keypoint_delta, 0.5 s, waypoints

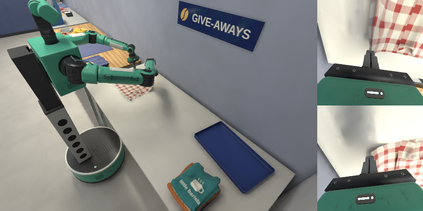R -60 874 1239, 5 100 3, -81 6 -59, 2. L -258 873 1513, 5 100 4, -81 6 -58, 2. Base. Camera 950, 0 69 73, 100 0 0

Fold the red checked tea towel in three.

R451459462513496510521499515 L452458464522499517515497511 B500500500
